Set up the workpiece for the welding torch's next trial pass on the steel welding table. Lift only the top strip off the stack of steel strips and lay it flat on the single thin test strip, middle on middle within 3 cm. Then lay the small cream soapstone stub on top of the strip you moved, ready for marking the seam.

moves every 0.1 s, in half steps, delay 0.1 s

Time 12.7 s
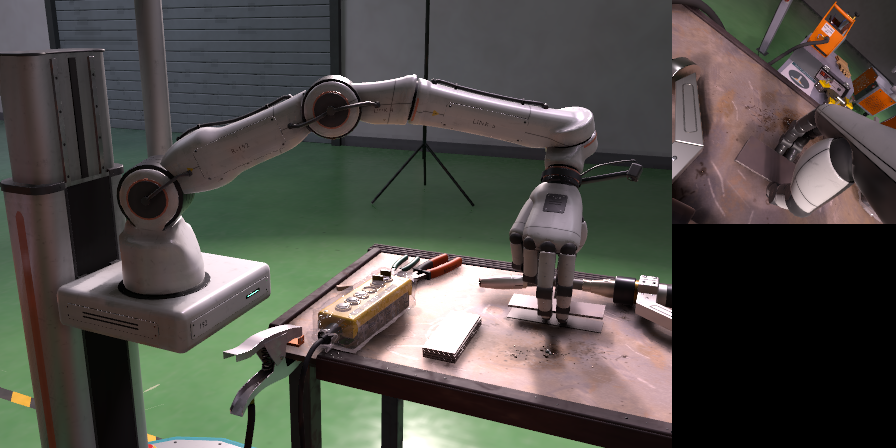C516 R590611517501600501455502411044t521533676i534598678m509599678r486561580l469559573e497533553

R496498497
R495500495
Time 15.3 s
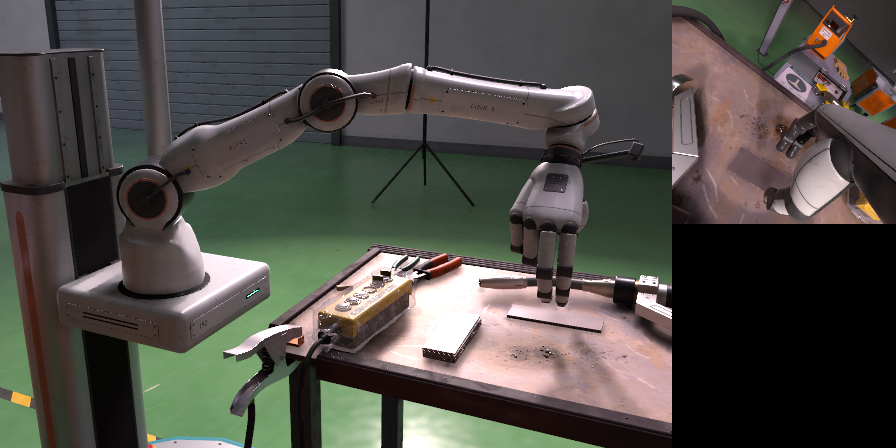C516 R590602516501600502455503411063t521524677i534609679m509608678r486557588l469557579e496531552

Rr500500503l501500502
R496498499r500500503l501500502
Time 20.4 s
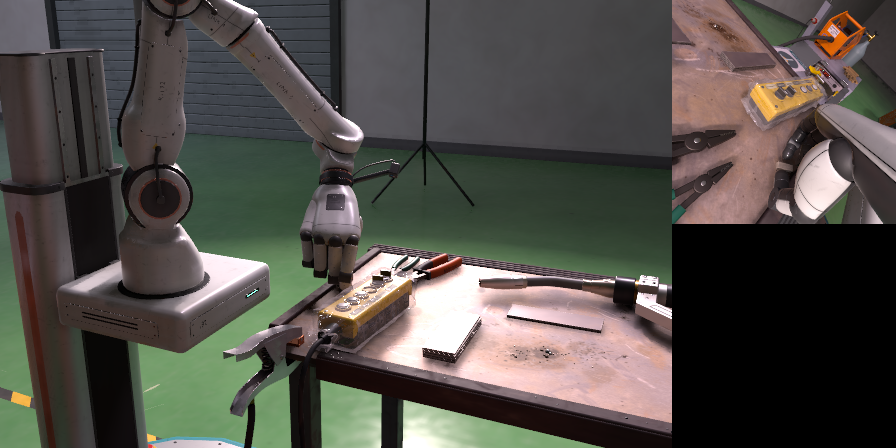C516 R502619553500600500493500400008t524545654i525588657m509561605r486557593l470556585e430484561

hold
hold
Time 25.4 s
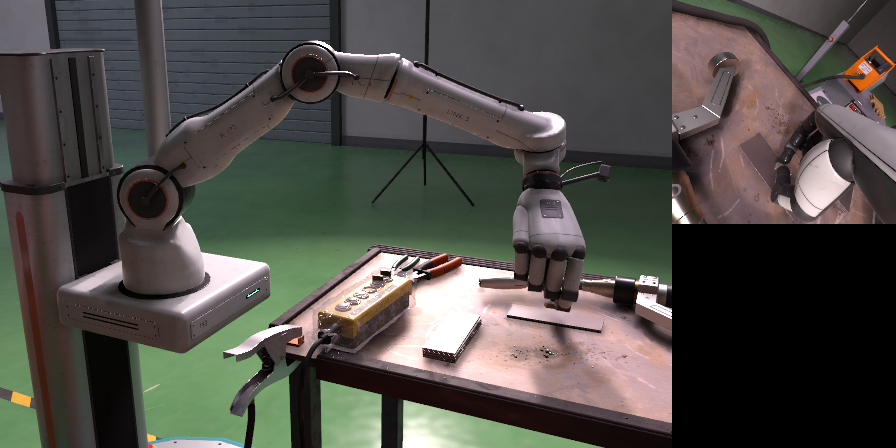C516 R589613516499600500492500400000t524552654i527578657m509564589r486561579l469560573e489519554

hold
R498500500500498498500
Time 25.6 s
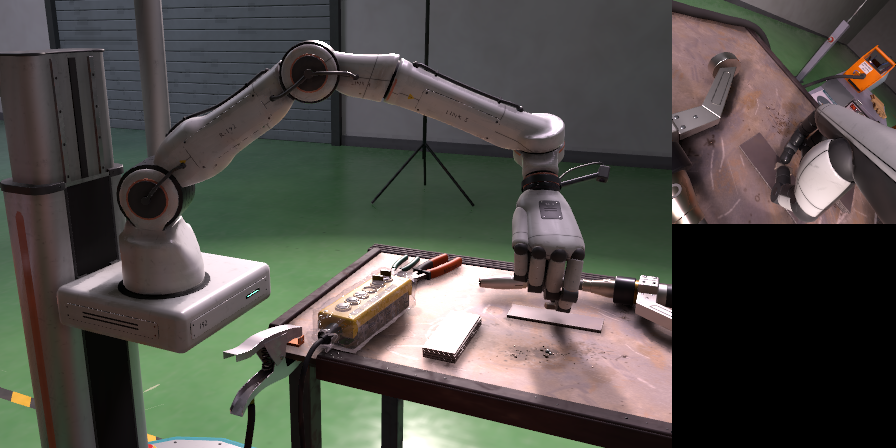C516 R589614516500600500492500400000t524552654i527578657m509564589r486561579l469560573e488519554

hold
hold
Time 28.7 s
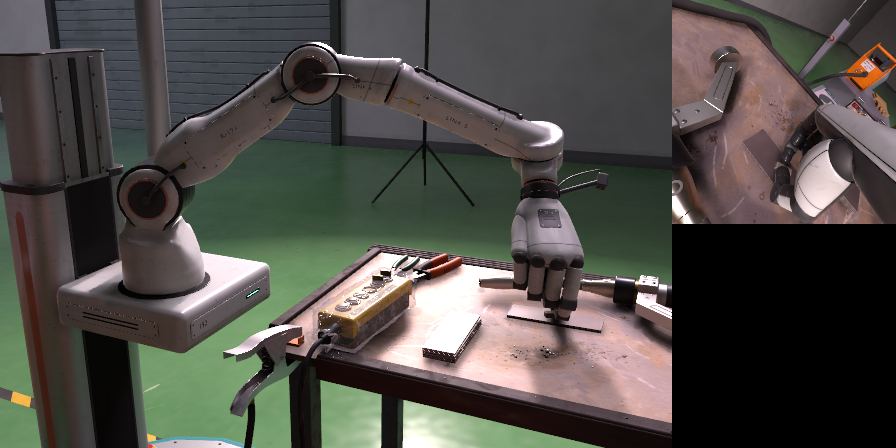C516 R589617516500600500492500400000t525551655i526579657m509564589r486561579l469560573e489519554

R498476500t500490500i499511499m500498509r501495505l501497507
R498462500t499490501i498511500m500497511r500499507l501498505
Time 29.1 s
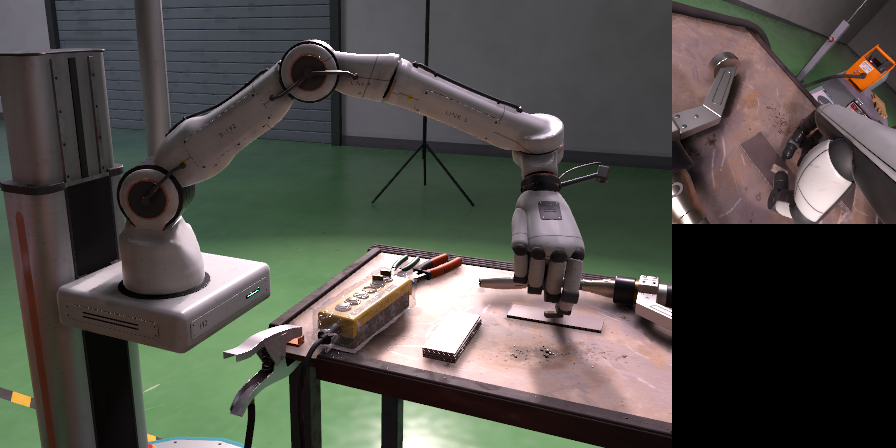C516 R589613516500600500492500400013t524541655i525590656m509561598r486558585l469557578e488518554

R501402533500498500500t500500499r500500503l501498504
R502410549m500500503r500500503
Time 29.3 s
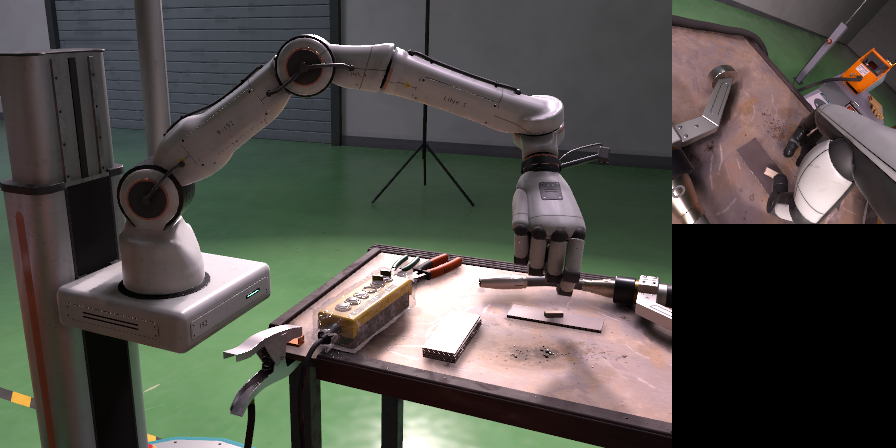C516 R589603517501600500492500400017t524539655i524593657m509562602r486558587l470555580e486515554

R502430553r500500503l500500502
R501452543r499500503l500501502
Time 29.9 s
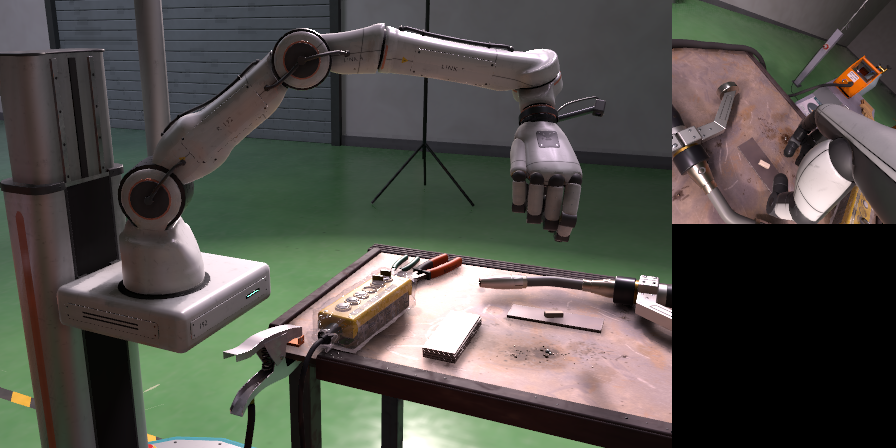C516 R590587528500600500492500400017t524539654i524593657m509562605r486558593l469556584e484514559

hold
hold
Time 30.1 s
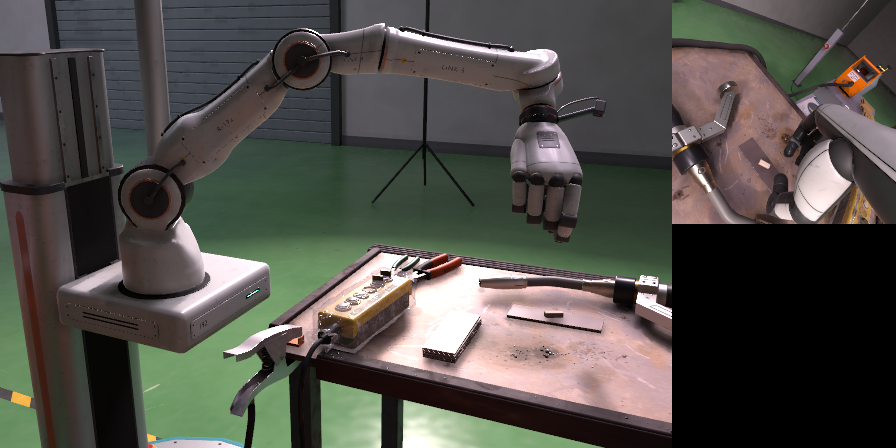C516 R590587528500600500492500400017t524539654i524593657m509562605r486558594l470556584e484514559

hold
hold
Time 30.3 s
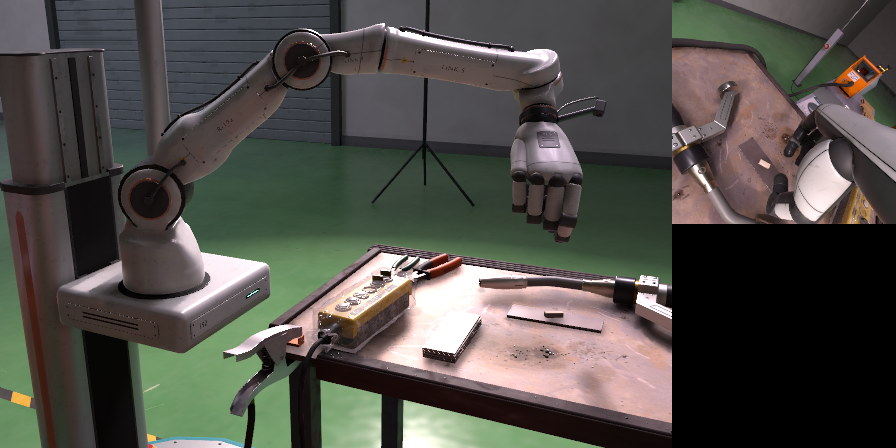C516 R590587528500600500492500400017t524539654i524593657m509562605r486558594l470556584e485514559

hold
hold
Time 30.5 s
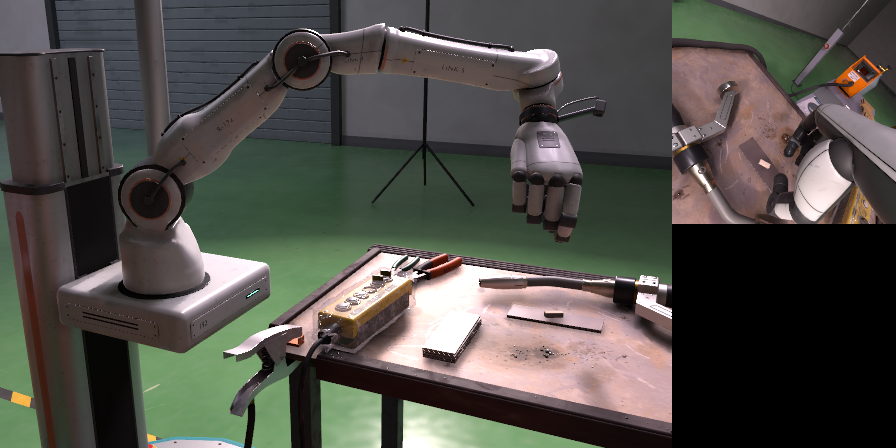C516 R590587528500600500492500400017t524539654i524593657m509562605r486558594l470556584e485514559

hold
hold
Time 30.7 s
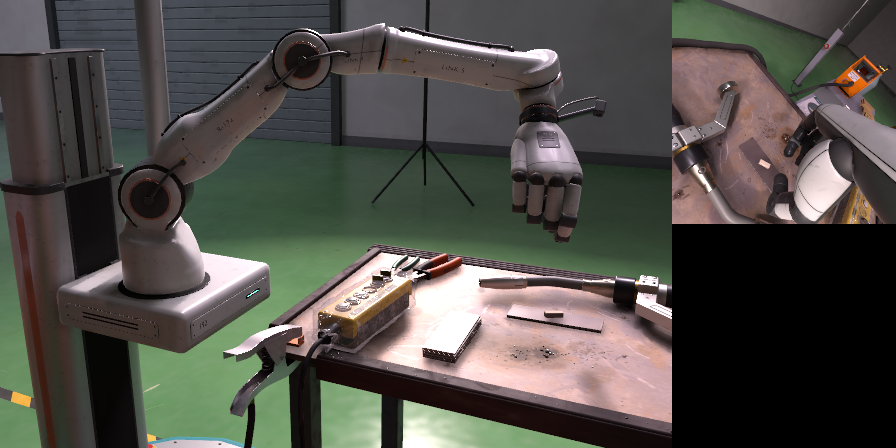C516 R590587528500600500492500400017t524539654i524593657m509562605r486558594l470556584e485514559

done
